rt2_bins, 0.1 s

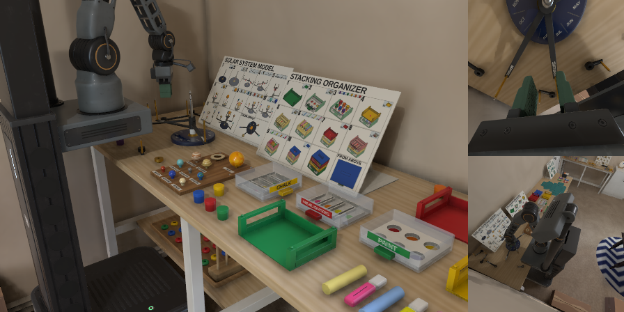R 329 85 937, 0 0 -100, -53 -84 0, 31. Base. Camera -354 -1303 1285, 54 76 -37, 81 -58 -2

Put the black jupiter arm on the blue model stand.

0 137 142 129 128 128 136 180 128 128 128
